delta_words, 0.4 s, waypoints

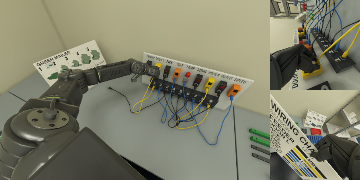R 719 136 -329, -18 98 -6, 92 19 35, 0, tips 13 33 104, 18 43 105, 3 43 104, -10 40 102, -23 42 91. L 128 511 575, 28 68 68, -92 1 38, 2, tips 11 -27 105, 14 -46 106, 6 -38 52, -9 -36 47, -18 -35 43. Base. Head 37 49. Camera 1539, 0 75 66, 100 0 0

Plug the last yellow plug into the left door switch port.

R left 1 up 1 near 2 tipaway 0t501530483i497478487m501495498r501493497l500500500 L right 1 up 1 away 1 tipaway 0 close 2t500501500i500499500m500500500r500501499l500500500 B500500500
